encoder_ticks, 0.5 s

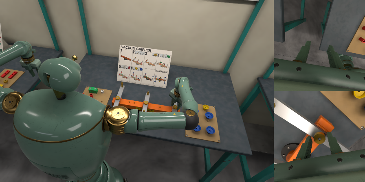R joints 99 84 -101 93 -120 97 -160, 411 -534 113, 0 0 -100, -65 -76 1, 40. L joints 128 79 -109 115 141 -121 76, 391 402 242, 0 0 -100, -1 -100 0, 45. Torso joints 341. Base. Camera -360 -377 1019, 69 10 -72, 17 -99 3
3170,2999,900,3102,682,3157,228,40,3501,2949,804,3353,3654,675,2910,45,341,0,0,2048

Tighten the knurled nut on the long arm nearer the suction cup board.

3143,2999,930,3099,680,3162,578,22,3501,2949,804,3352,3654,675,2910,45,341,0,0,2048
